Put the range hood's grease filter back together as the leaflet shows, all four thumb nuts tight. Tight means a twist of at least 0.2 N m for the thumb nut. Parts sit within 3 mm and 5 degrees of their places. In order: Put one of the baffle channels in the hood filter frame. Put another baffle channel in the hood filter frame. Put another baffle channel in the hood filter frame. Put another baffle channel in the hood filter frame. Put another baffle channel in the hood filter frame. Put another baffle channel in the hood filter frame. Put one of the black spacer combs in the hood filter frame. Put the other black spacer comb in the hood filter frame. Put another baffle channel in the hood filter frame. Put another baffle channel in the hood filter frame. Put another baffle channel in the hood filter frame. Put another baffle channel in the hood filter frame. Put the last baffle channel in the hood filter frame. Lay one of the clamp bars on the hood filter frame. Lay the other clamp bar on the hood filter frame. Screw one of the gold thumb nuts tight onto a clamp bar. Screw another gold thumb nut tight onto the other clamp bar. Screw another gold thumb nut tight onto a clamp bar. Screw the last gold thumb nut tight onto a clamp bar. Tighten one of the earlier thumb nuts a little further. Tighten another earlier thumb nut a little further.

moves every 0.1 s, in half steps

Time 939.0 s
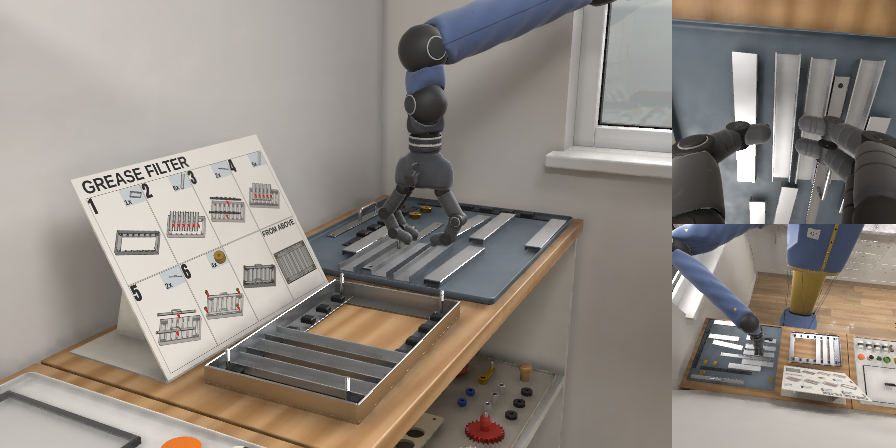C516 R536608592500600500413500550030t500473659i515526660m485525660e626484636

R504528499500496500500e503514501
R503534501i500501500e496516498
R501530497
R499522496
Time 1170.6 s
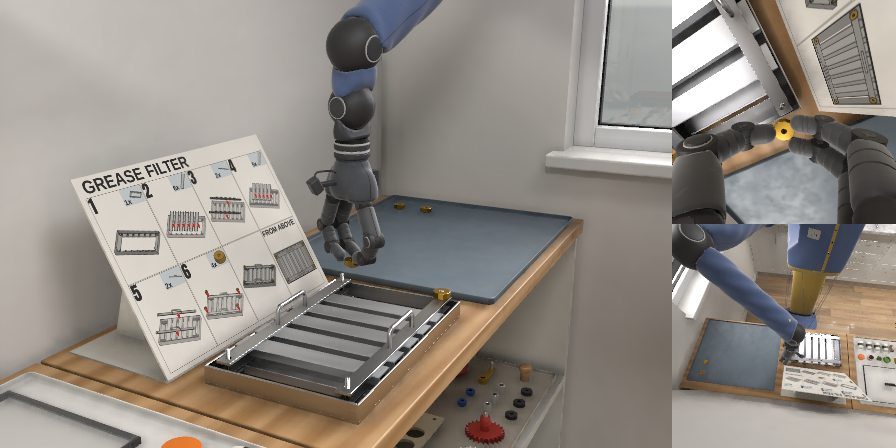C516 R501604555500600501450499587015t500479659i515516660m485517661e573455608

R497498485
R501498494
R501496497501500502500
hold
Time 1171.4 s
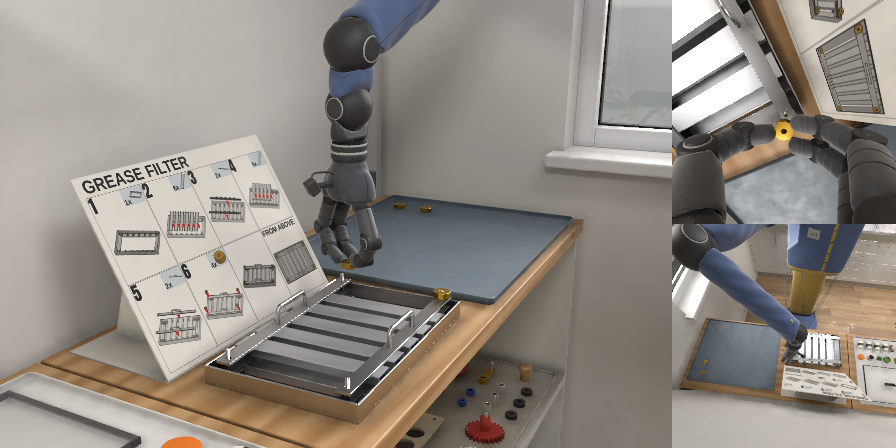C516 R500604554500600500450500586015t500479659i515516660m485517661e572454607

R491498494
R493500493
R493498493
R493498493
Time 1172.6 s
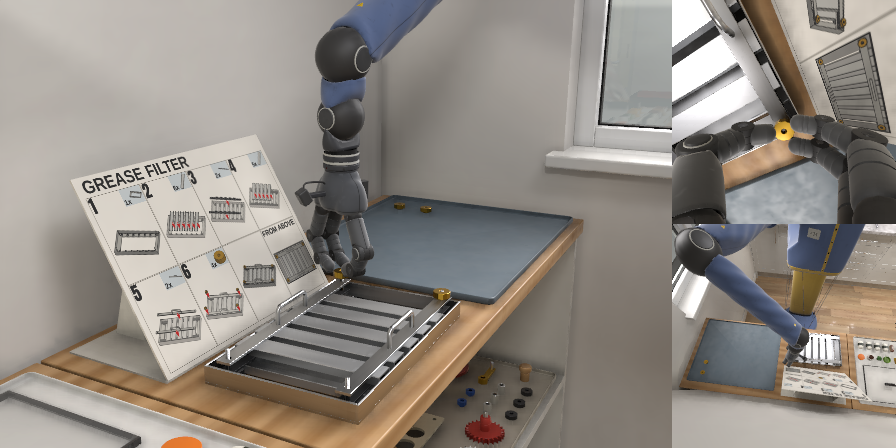C516 R497608552500600500450500586015t500479659i515516660m485516661e569457604

R501508497
R501496497
hold
hold
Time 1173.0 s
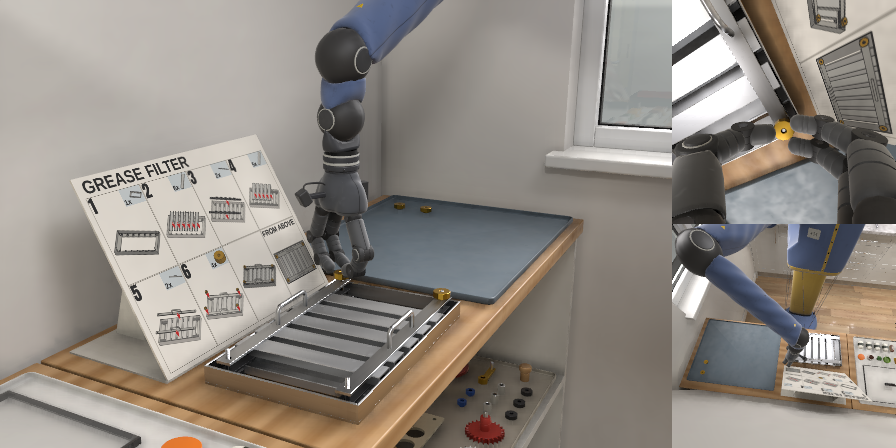C516 R497608552500600500450500586015t500479659i515516660m485516660e569458604

hold
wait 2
R502496499500540500500i500496499m500492496
R502496499500582500500t500508496m500492495
R502496499500598500500
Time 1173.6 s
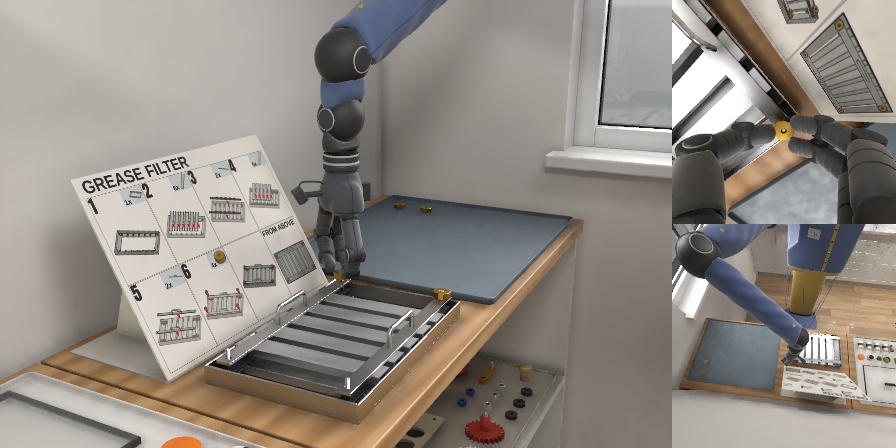C516 R497608552500600500478500598015t500479659i515516660m485516661e570461606

R501496497500598500500i500496498
R501496497500598500500e507536510
R501496497502598499500
R501496497502598499500
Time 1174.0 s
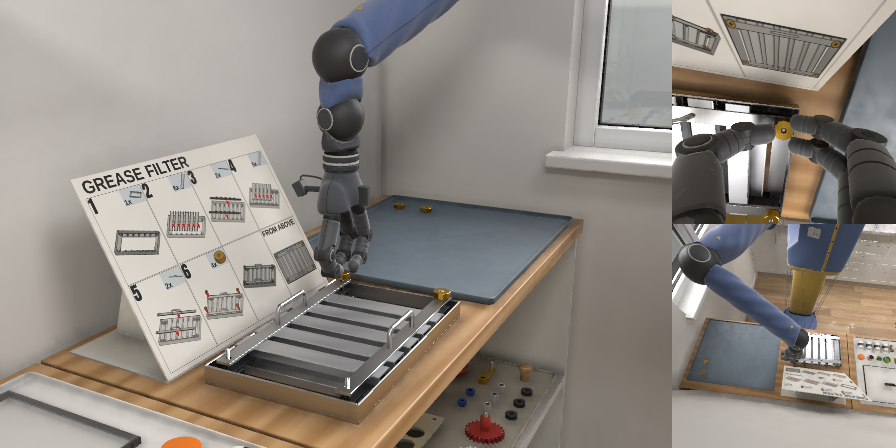C516 R497608552500600500542500591015t500479659i515516660m485516660e572469609

R501496497501596502500
R501496497501598502500
R501496497500598500500e508532509
R501496497500598500500
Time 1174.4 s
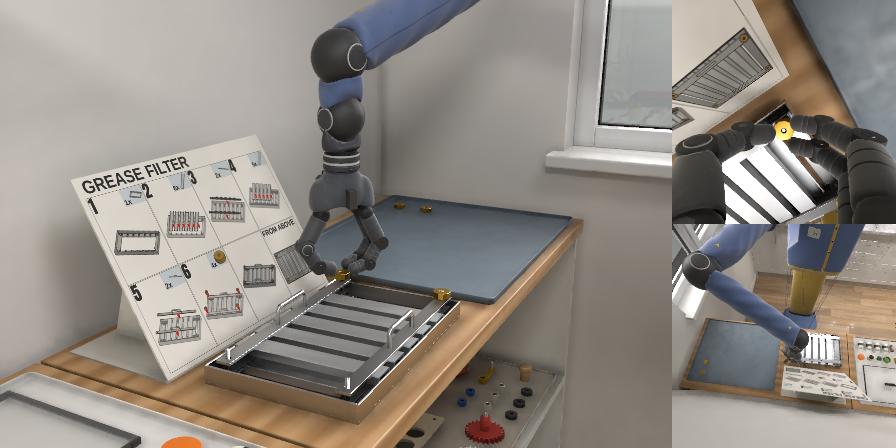C516 R497608552500600500596500529015t500479659i515516660m485516660e575476612

R501496497500598500500
R499496498500598500500
R499496498500598500500e508530504
R501496497500596500500
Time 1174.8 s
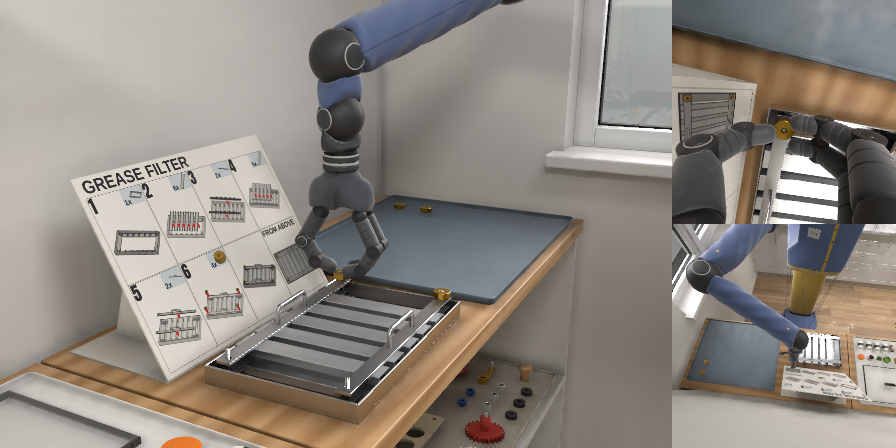C516 R497608552500600500589500455015t500479659i515516660m485516661e577484613

R501496497501596502500
R499496498501598502500
R499496498500598500500e503526501
R499496498500598500500
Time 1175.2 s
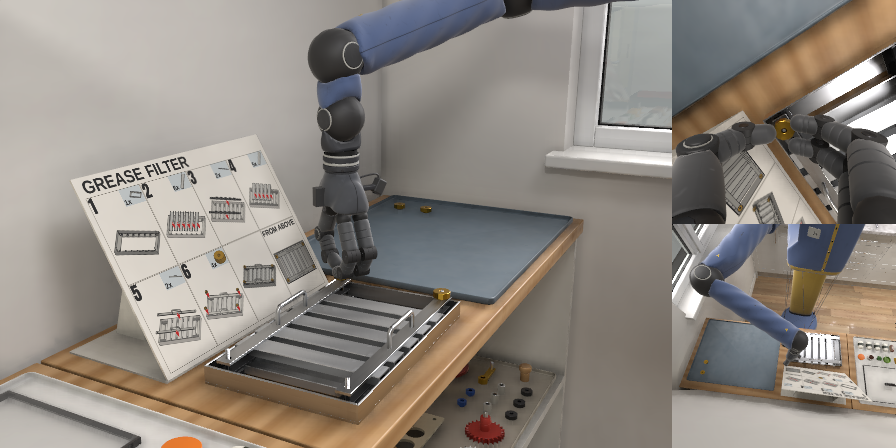C516 R497608552500600500535500406015t500479659i515516660m485517660e579490614

R499496498500598500500
R499496498501598502500
R499496498501596502500e506522501
R499496498500592500500
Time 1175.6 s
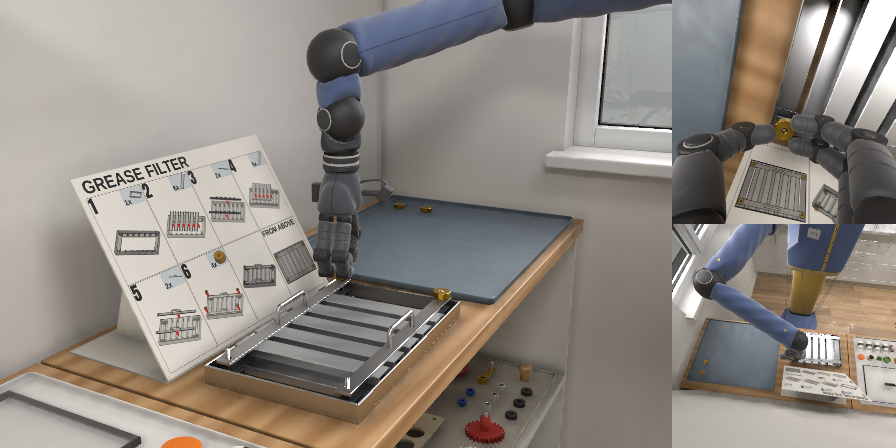C516 R497608552500600500463500407015t500479659i515517660m485517660e580495614

R499496498500594500500
R499494498501594502500
R499494498501590502500e504520499
R499494498498588501500e503506501
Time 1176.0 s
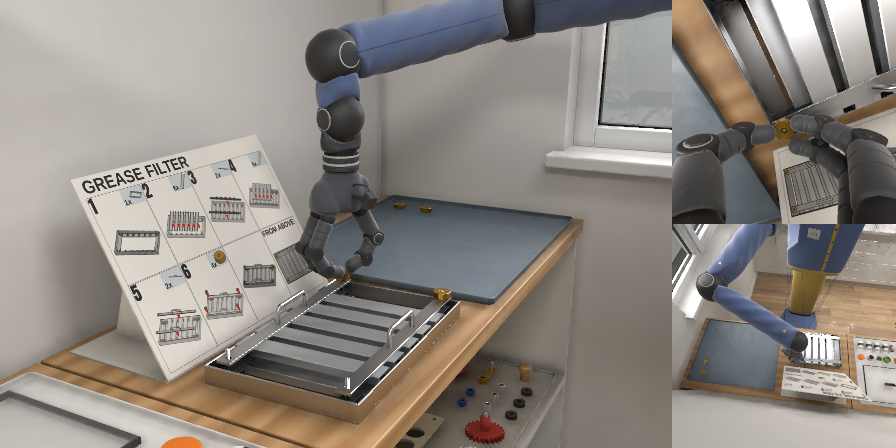C516 R497608552500600500411500453015t500479659i515516660m485516660e581500614

R499494498498588501500e499482503
R499494498501590502500
R499494498501592502500e503508501
R499496498500594500500
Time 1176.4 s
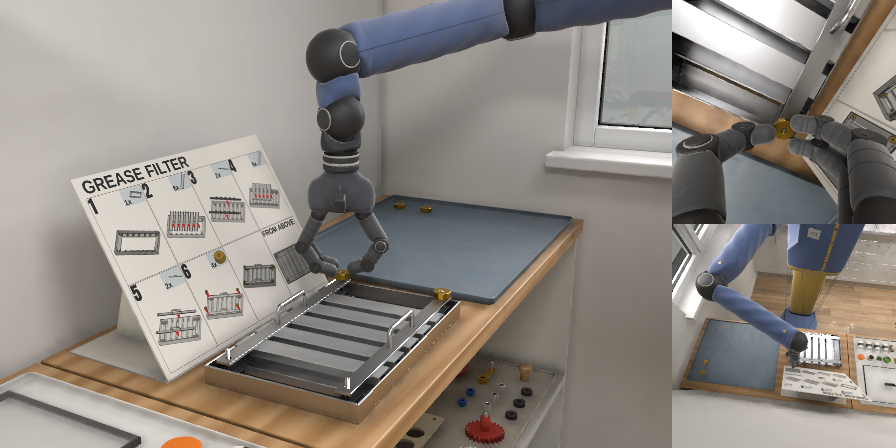C516 R497608552500600500402500520015t500479660i515516660m485516660e581500614

R500496500500590500500
R500494500501562502500
R499496498501524502500
hold
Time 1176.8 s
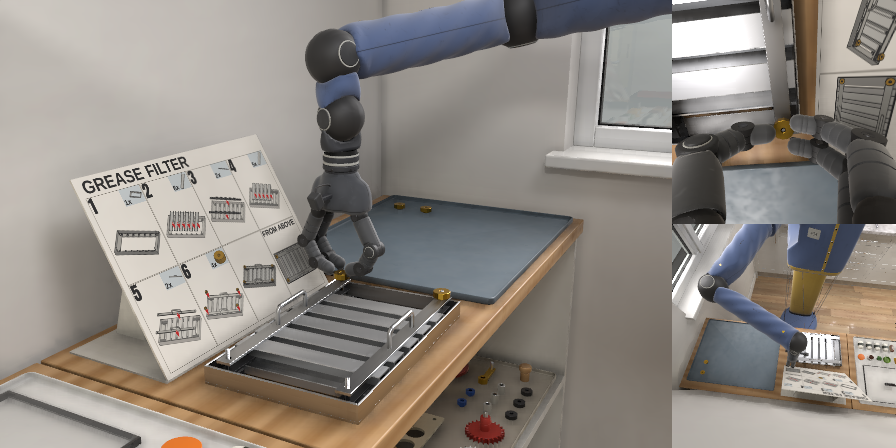C516 R497608552500600500421500562015t500478660i515516660m485516660e582503614

hold
R501498497t500505497i500498499m500496498e496484501
R501500497500494500500t500501500i500499500m500499500e494472502
R501500497500464500500t500499500i500501500m500501500e491460501
